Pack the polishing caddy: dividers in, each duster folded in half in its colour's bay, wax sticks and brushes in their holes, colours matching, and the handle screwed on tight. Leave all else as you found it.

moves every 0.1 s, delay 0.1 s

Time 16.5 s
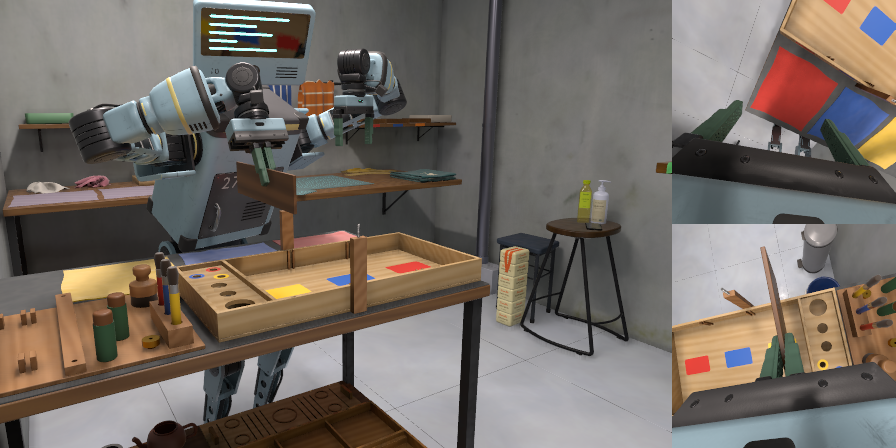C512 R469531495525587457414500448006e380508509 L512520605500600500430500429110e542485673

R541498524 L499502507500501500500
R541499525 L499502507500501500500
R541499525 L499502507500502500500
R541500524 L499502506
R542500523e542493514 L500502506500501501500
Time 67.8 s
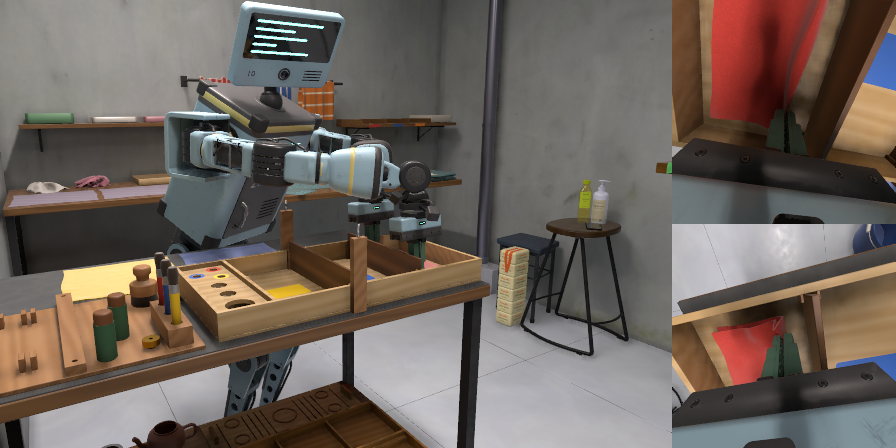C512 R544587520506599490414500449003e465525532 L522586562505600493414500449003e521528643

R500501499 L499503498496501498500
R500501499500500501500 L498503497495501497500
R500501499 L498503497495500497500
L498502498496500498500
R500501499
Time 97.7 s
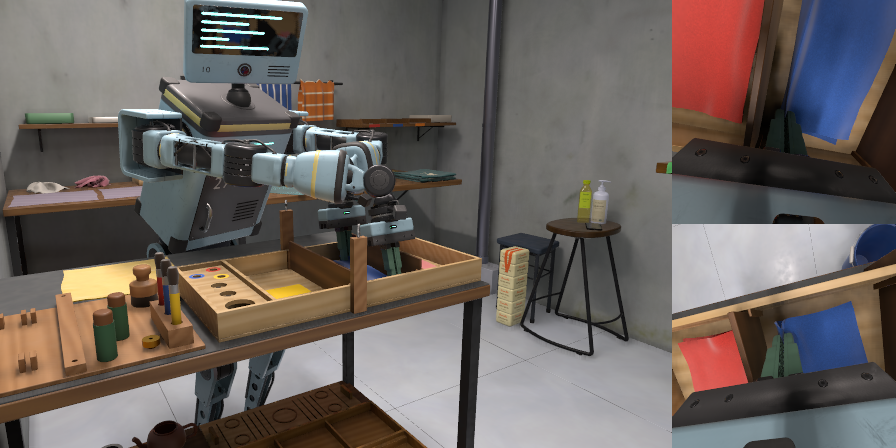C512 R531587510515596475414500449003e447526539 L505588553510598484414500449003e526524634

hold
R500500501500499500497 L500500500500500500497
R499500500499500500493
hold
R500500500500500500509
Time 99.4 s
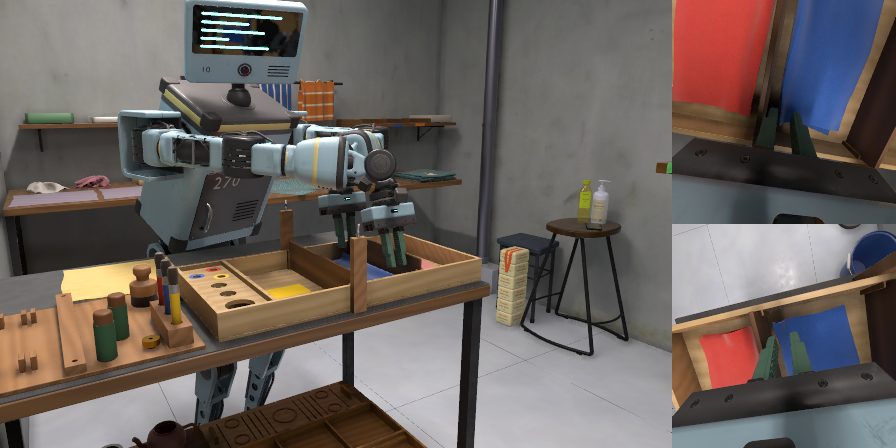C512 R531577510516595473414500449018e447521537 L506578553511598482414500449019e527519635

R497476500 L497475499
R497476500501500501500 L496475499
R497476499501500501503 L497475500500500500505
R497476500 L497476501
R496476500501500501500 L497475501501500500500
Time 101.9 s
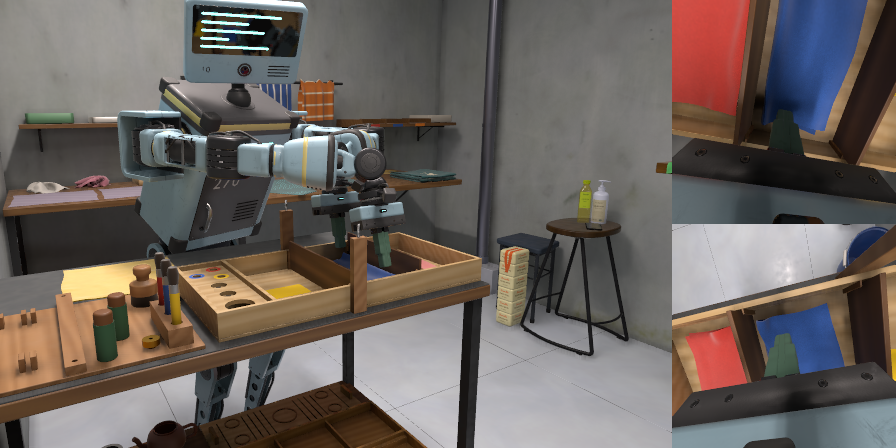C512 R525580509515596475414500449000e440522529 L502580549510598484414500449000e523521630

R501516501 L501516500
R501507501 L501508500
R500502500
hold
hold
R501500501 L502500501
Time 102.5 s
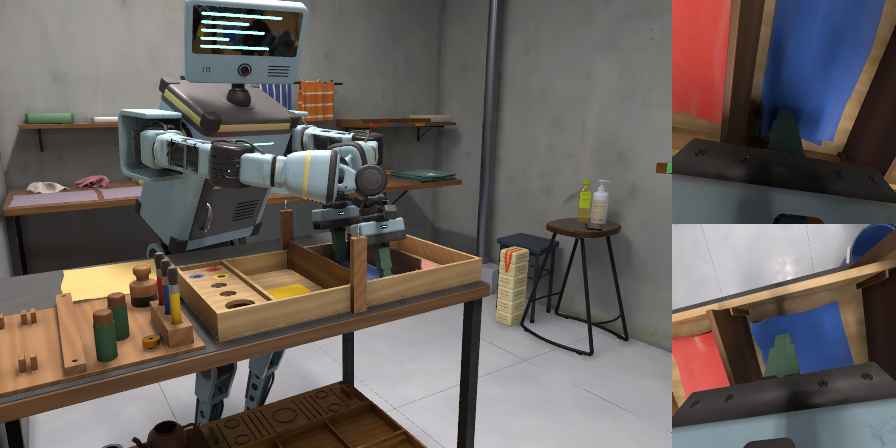C512 R526587509515596475414500449000e441526531 L502587548510598484414500449000e522524629

R503500502499500500500 L504501502
R506501503 L506501503
R508501504499500499500 L507502505
R508500505 L507501505
R507500504499500499500 L507501505
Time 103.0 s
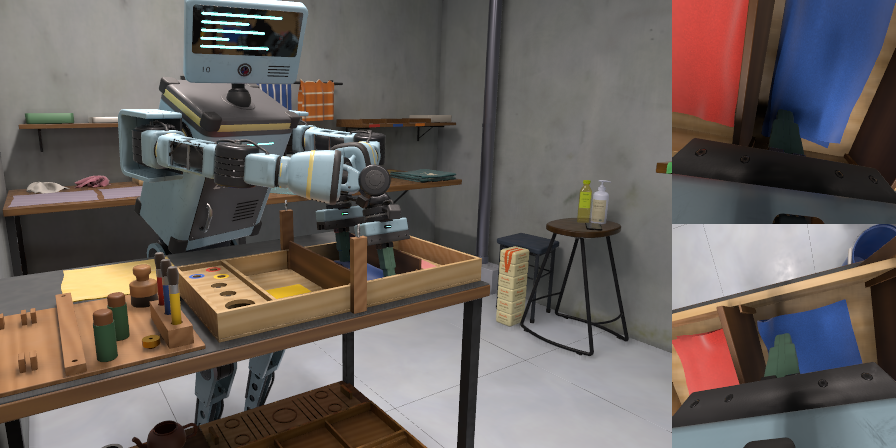C512 R528587510516595474414500449000e443526533 L504588550510598484414500449000e524525631

R507500504 L508500505
R507501504499500500500 L508501505
R506500503 L506500503
R504500502499500500500 L504500502
R502500501
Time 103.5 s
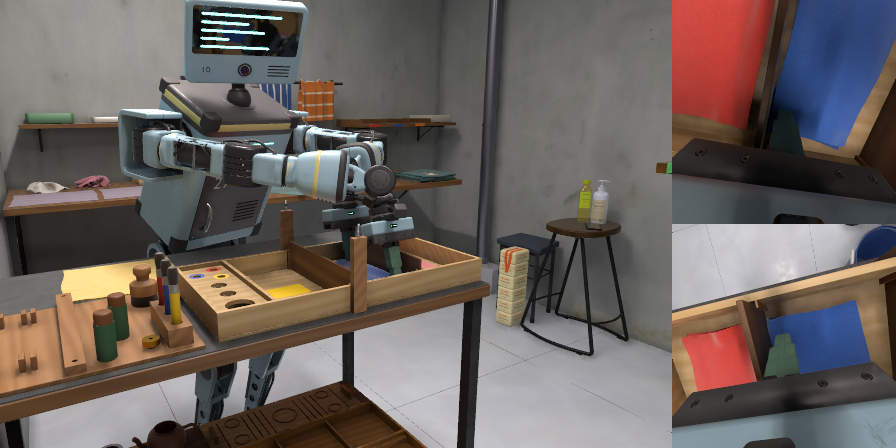C512 R532587512516595472414500449000e447526538 L508588552510598484414500449000e526525634

L501500500
hold
hold
R499491499 L498491499
R498481498501500500500 L497481499
R497470498502500501500 L496469498
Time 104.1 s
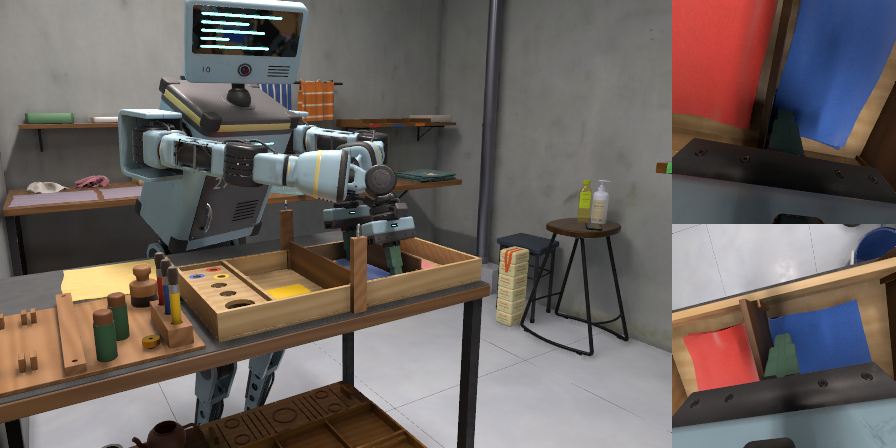C512 R532586512516595472414499449000e447526538 L508587552510598484414500449000e526524634

R495463499503500501514 L496462499500500500514
R495458500503500501506 L495459500501500501506
R493460501503500502500 L494460500501500501508
R493461502502500502500 L493460500501500501500
R492461502503500502511 L492461502502499501500
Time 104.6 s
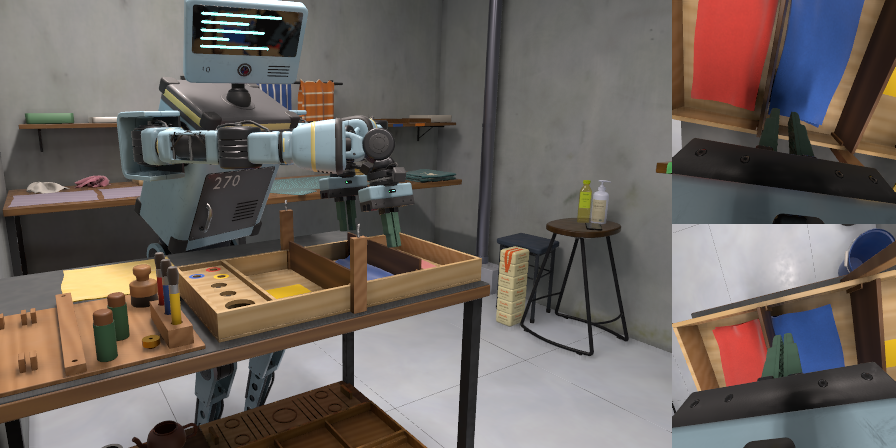C512 R530566512514596476414500449002e445515535 L506566552509598484414500449014e526514633

R490461506504497503500 L487462504502497501500
R488464512504494504512 L482465506502495502506
R487474520505490505500 L476475508503492502500e493482496
R486485526506487506509 L472485510503489503510
R486492528506485507500 L468491512503486503500
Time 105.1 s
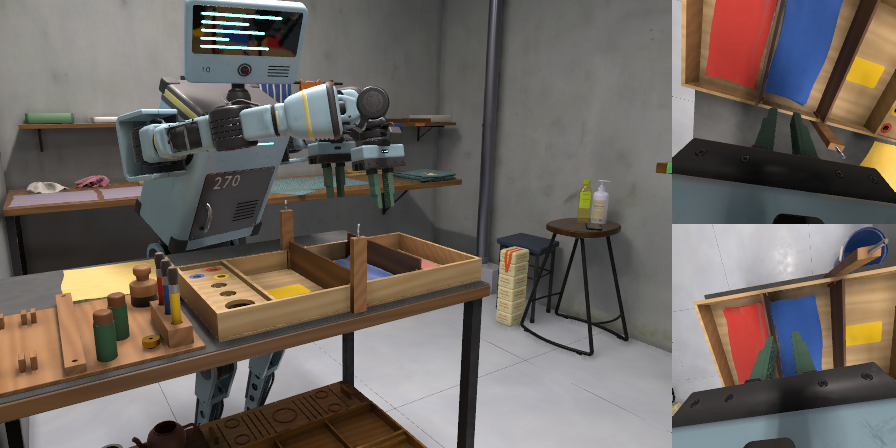C512 R524547517510598484419499441023e442505533 L497547554507599489418499443020e523503631

R487494527505485506508 L464492515503484503510
R487495527506485505500 L463493516504484503500
R488495527506486504504 L465494514504484503504
R491496522505488504500 L471495511503487502500
R493497515504492503500 L479497508502491502500
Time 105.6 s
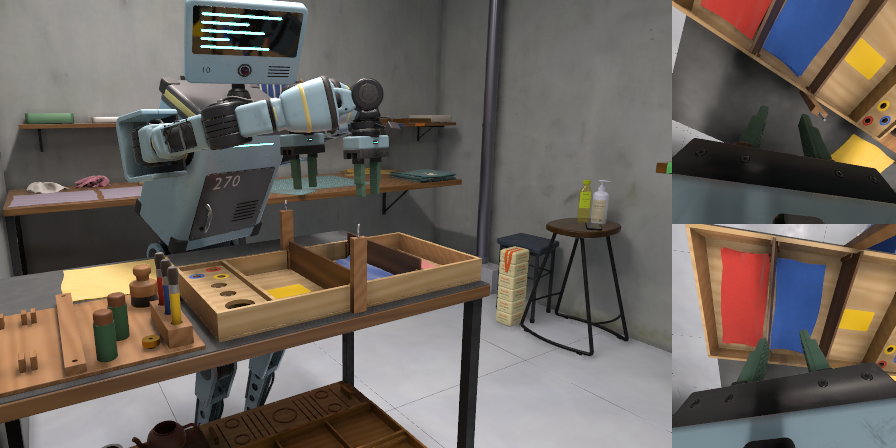C512 R516543532503600496439499421044e439504530 L478543562504600496438499421044e518499627

R497498508502496501500 L489499504501495501500
hold
L500500500
hold
hold
B496497496
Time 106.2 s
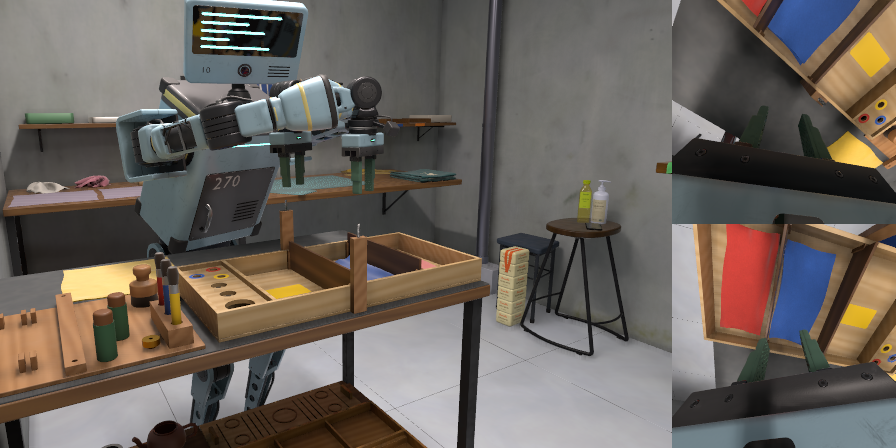C512 R515542536501600499445500416044e439504530 L472542564503600498445500416044e517498626

B490492488
B484486478
B477480470
B471476463
B466473457
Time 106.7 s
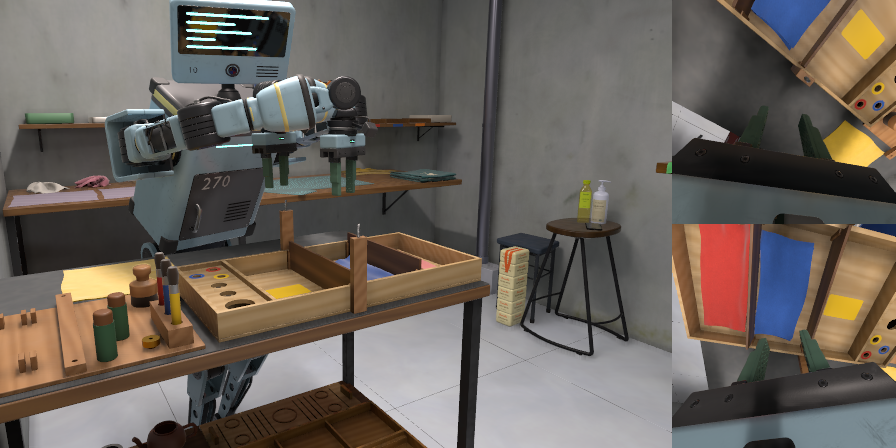C512 R500542530500600499440500420044e424504528 L459542560502600498440500420044e507498619

B463470452
B460468449
B458467448
B458467448
B459468448
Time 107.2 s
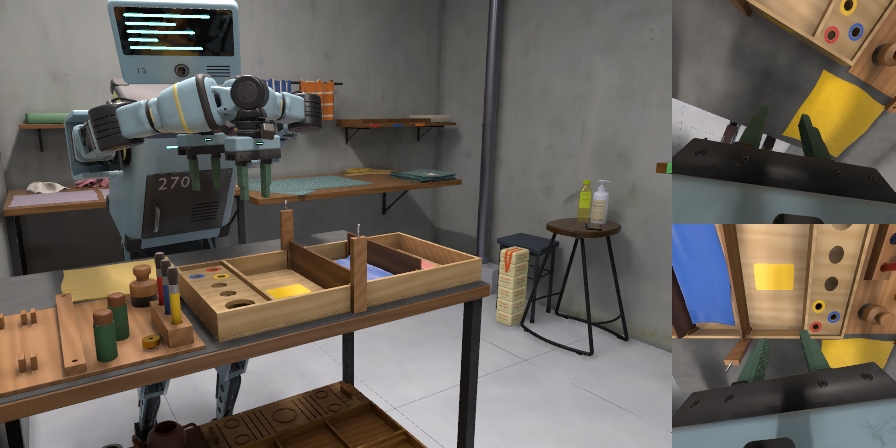C512 R450542516500600499427500432044e375504528 L416542553502600498427500432044e474498603

B462470451
B466472456
B470475461
B475480467
B481485475
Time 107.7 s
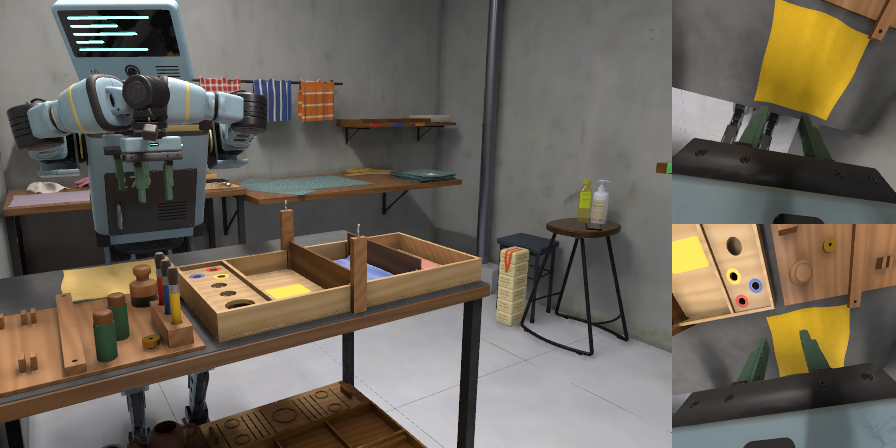C512 R400542512501600499416500446044e329504537 L373542554502600497416500446044e439498593

B488490484
B495495493
hold
hold
hold
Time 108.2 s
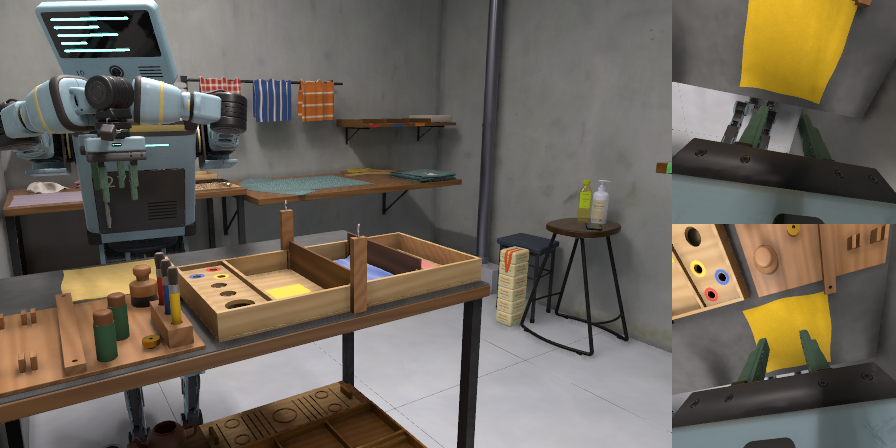C512 R386542512500600499413500451044e316504541 L361542556502600497413500451044e429498591

hold
hold
hold
hold
R500509500 L500509500
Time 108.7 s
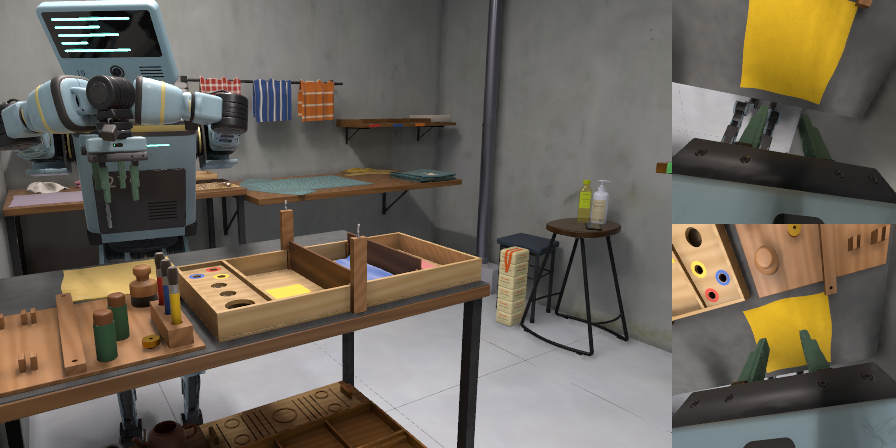C512 R386542512500600499413500451044e316504541 L361542556502600497413500451044e429498591

R499520499 L499519500
R498532498 L500530499501500501500
R498539499 L501537498
R499543500 L501542499501501500500
R499543501 L499543500501501500500
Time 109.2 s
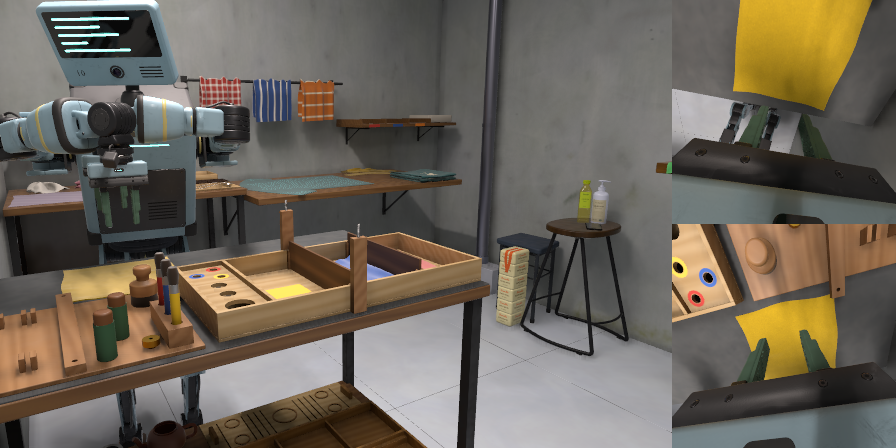C512 R385557512500600499413500451044e314511539 L361557556501600498413500451044e430505590

R498543501500501500500 L498544500501500501500
R498542501 L499544499501500501500
R498542501 L501544498
R498541501 L501541499
R499534500 L500533500
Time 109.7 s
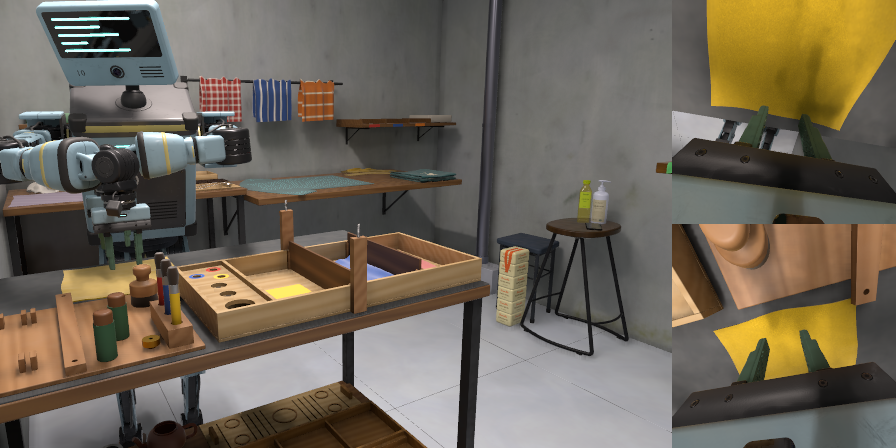C512 R384581513500600499413500451044e312523538 L361581555500600500413500452044e430519589

R500523500 L499524501500500501500
R500511501 L500513501
L500503500500500500500
R500500500
hold
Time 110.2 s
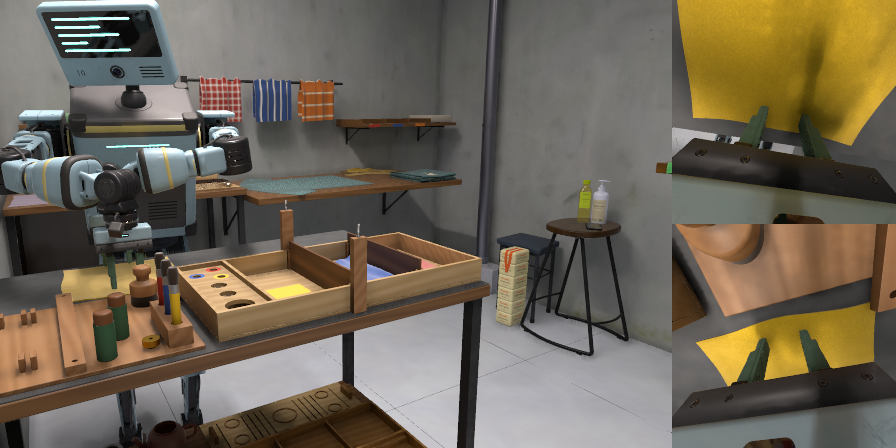C512 R384589513500600499413500451044e312529539 L361590555500600500412500452044e430525589

L500500500
R500501500 L500501500
R501502500 L500502500
R501503500 L500504501
R500503501 L500504501
R500504501 L500504501
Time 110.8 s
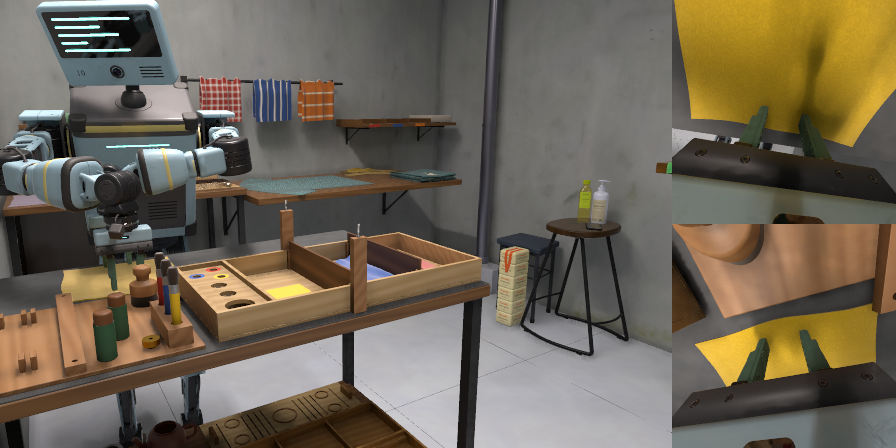C512 R384590513500600499413500451044e312529539 L361591556500600500412500452044e430525589

R500504500 L500504500
R501504500 L500504500
hold
L500503500
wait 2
R501503499501500500490 L500503500500500500490
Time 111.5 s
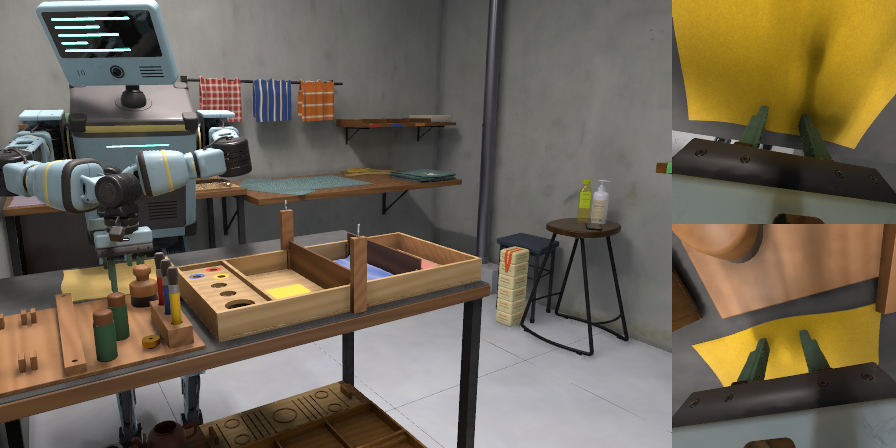C512 R384592513500600499413500451044e312530539 L361592556500600500412500452044e429526589

R501503499501500500490 L500503500500500500490
R500502500500500500490 L500503500501500500490
R500502500500500500490 L500503500501500500490
R500503499500500500490 L500503500500500500490
R500503499500500500490 L500503500500500500490
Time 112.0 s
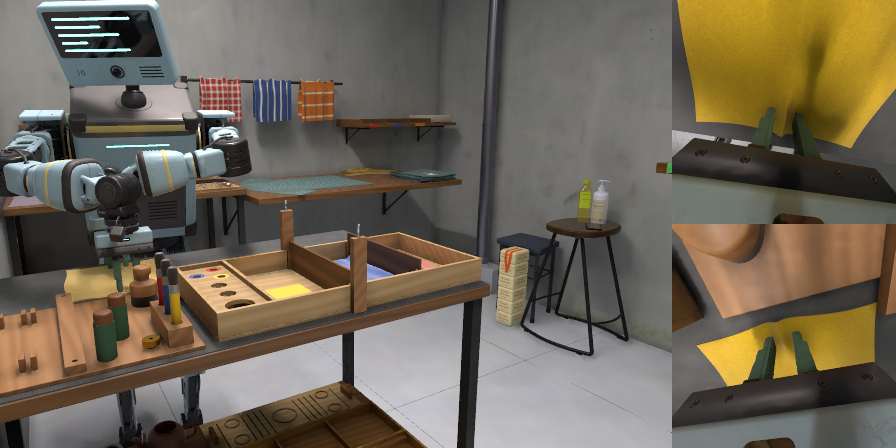C512 R385592513500600500413500451025e313530539 L361592556500600501412500452025e429526589

R500502500500500500491 L500503500500500500491
R500503500500500500492 L500503500500500500492
hold
hold
hold
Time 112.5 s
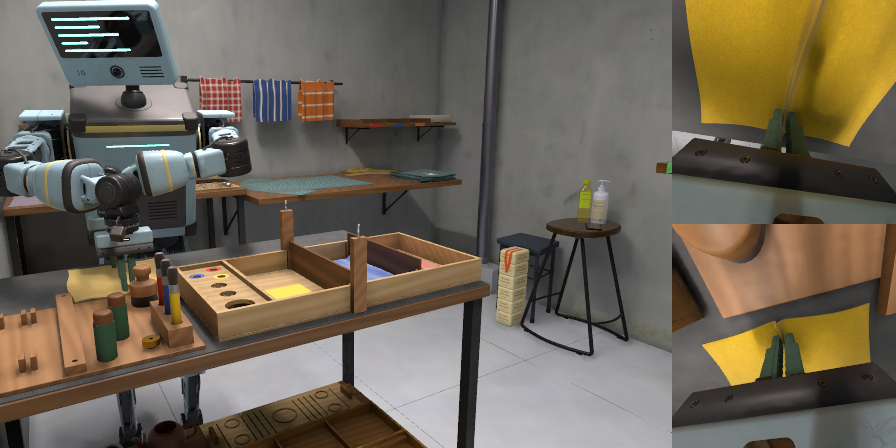C512 R385592513500600500413500451006e312530539 L361592556500600500413500452007e429526589

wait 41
R499496500 L501496500
R499489500 L501489500
R500479499500501500495 L500479500500500500495
R500472500 L499472500
R501469500500500500500 L500470500
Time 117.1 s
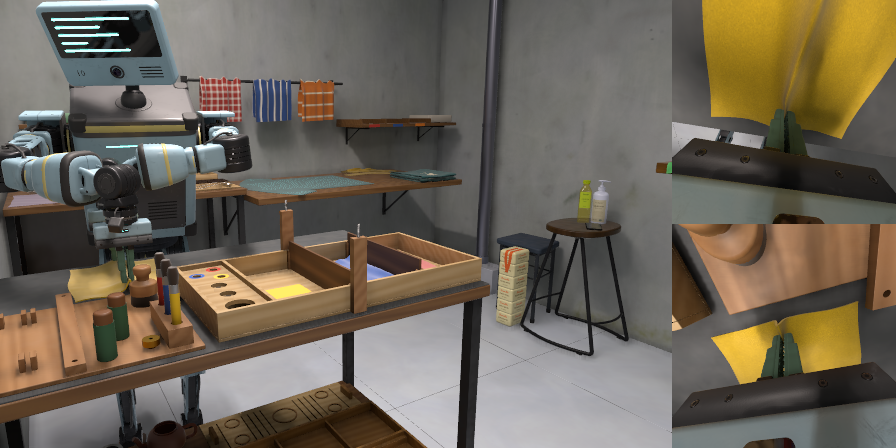C512 R385585513500600500412500452003e312528539 L361585556500600500413500452003e430523589

R500470500 L500471500
R500470500 L500470500e500481500
R499470499 L500470499e499481500
R499470500 L500471500e500483501
R499471499 L499471501
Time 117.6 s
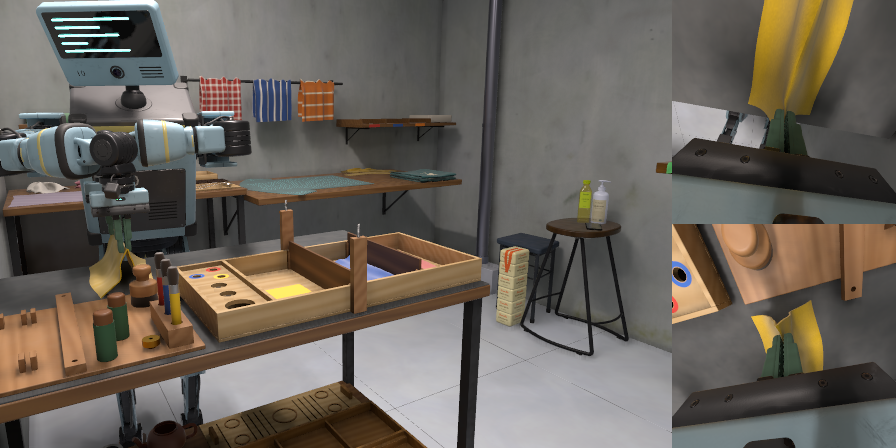C512 R384568513500600500413500451003e312519538 L361569555500600500412500452003e430514589

R500471499 L500470501
R500472500 L501470501
R500471501 L501470501
R500471502 L500470501
R500471501 L499470500
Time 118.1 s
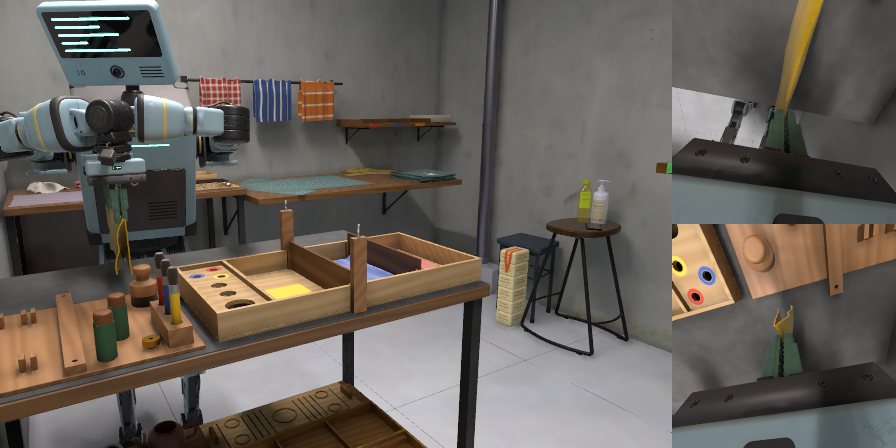C512 R384552513500600500413500452003e312511539 L361552556500600500413500452003e430505590

R501472500 L499471500
R500477499 L500477500
R500483499 L500485499
R500492500 L500492499
hold
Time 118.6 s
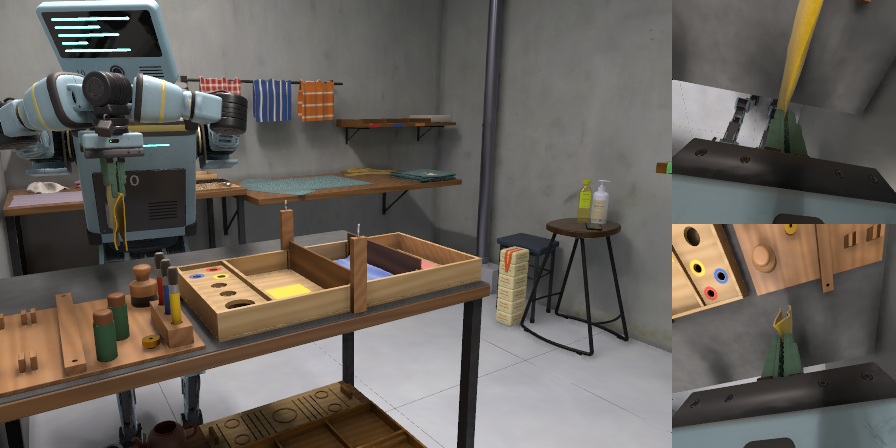C512 R384540513500600500413500451003e314504540 L361540556500600500412500452003e428498591

hold
R500500499
hold
hold
hold
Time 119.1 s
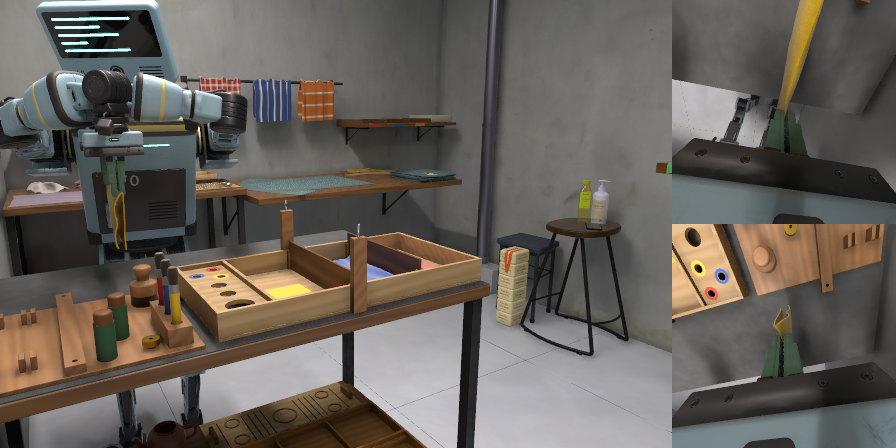C512 R384539513500600500413500451003e315503541 L361539556500600500412500452003e428498591

hold
hold
hold
hold
hold
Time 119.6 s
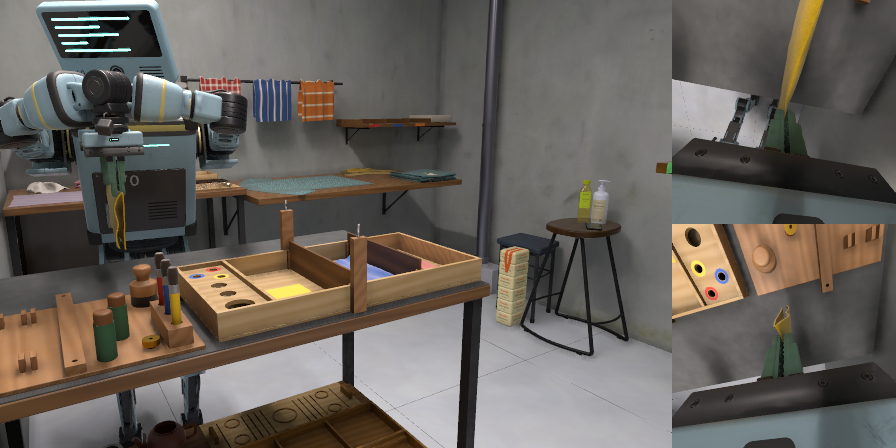C512 R384539513500600500413500451003e315503541 L361539556500600500413500452003e428498591

hold
hold
hold
hold
hold
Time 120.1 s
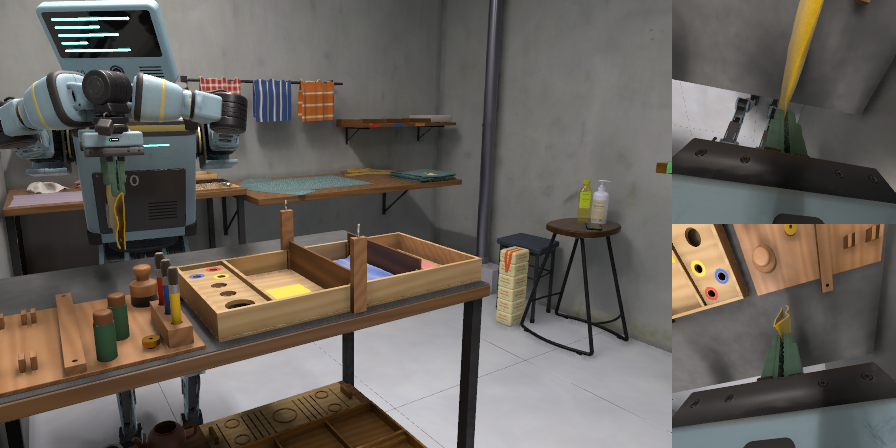C512 R384539513500600500413500451003e315503541 L361539556500600500413500452003e428498591

hold
hold
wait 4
B504501505
B512503517
B522506532
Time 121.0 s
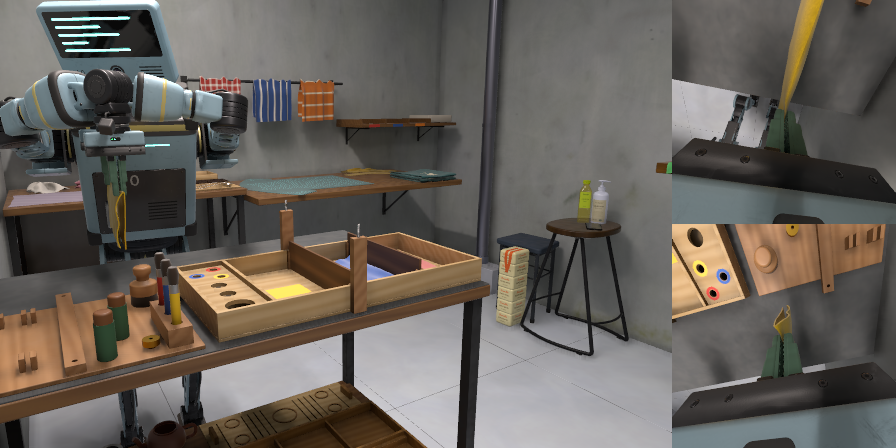C512 R386539513500600500413500451003e316503540 L362539556500600500413500451003e429498591

L502501498501500501500 B531509546
L502501498 B539511557
L502501499 B544513565
B547515570
B548515571
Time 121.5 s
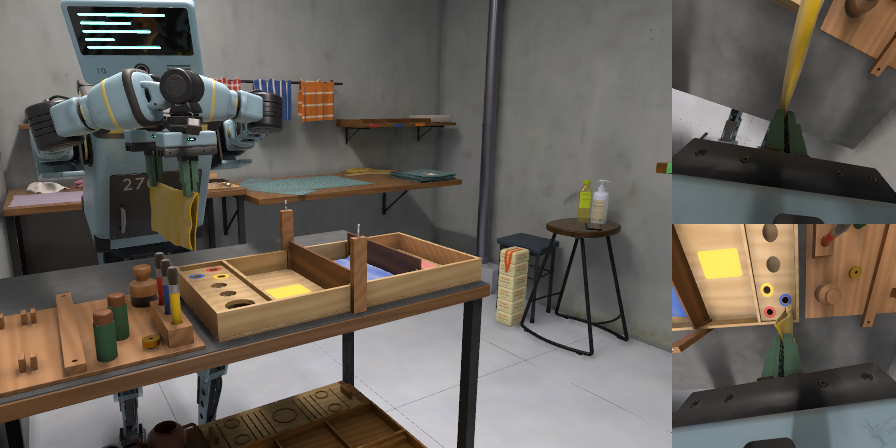C512 R429539510500600500425500434003e350503524 L397540547499600501425500434003e452498594

B546514568
B542513563
B536511554
B528508543
L498499501 B519505529
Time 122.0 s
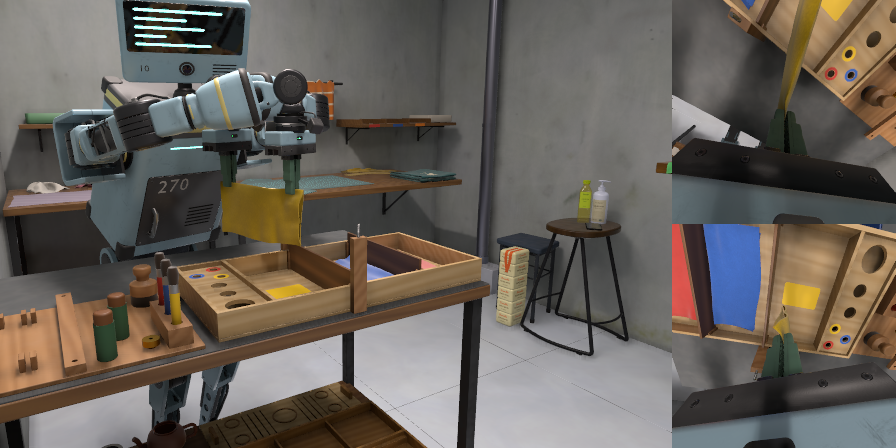C512 R479540518500600500442500418003e400503513 L439540546499600500442500418003e482498606

R497499501500499499500 B509503514
hold
hold
hold
hold
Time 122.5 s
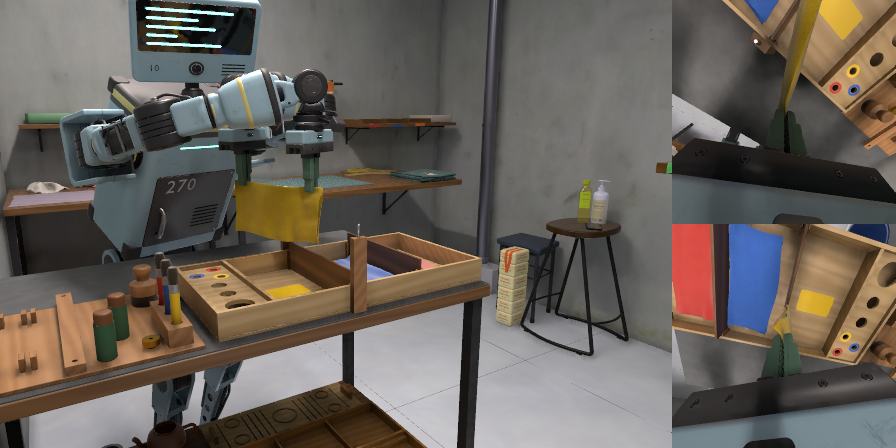C512 R485539521501600500446500416003e411503512 L444539548499600500445500416003e488498610

hold
hold
hold
hold
hold
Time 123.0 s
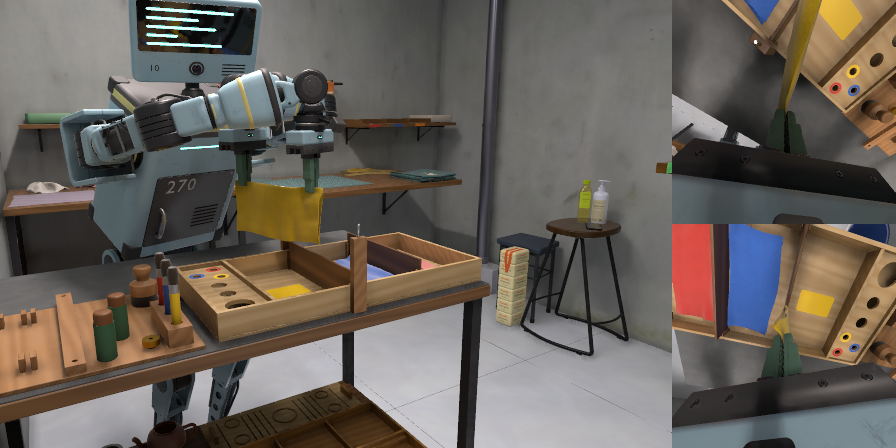C512 R486540521500600500446500416003e411503512 L445539548499600500445500416003e488498610

hold
hold
hold
hold
hold
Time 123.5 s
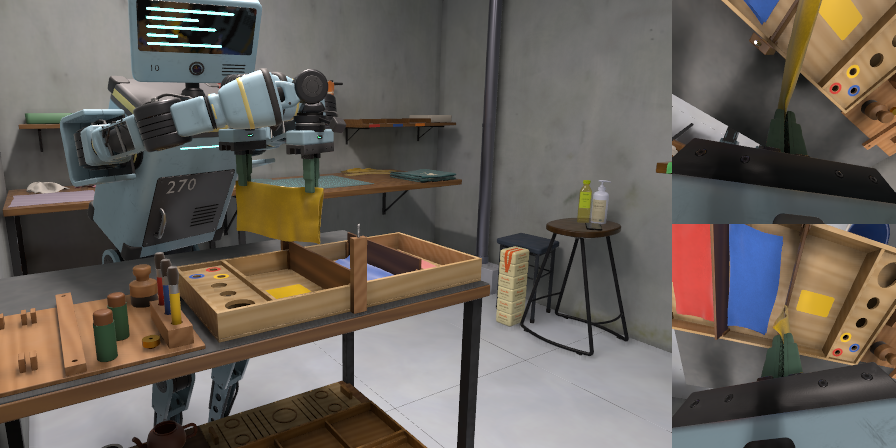C512 R486540521500600500446500416003e411503512 L445540548499600500446500416003e488498610

hold
hold
R501500495499501500500 L503500498500501500500
R502500490498504499500 L506500495499503499500
R504500485498506498500 L509500492499505499500
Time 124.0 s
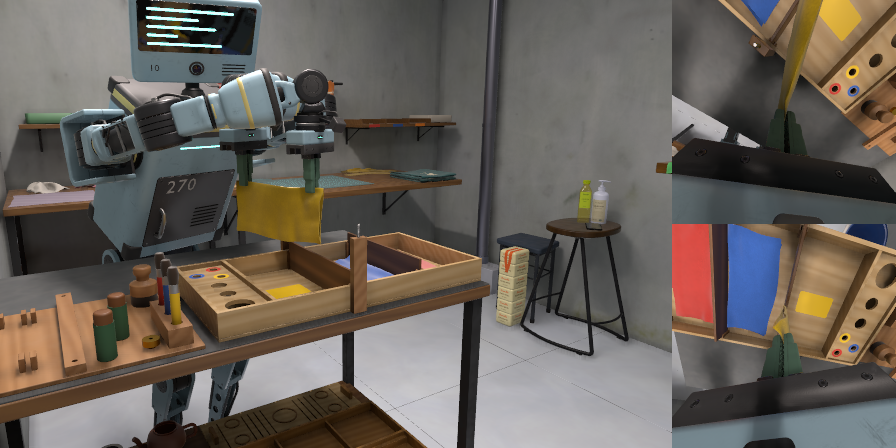C512 R486540519501600499445499417003e411503512 L446539547499600500444500417003e488498610

R505501480497507498500 L511500490499507499500
R505501478496508498500 L513501490498507499500
R505500479496508497500 L514501490498507499500
R505499480496508497500 L514501489498508499500
R505500479496509497500 L514500488498509498500
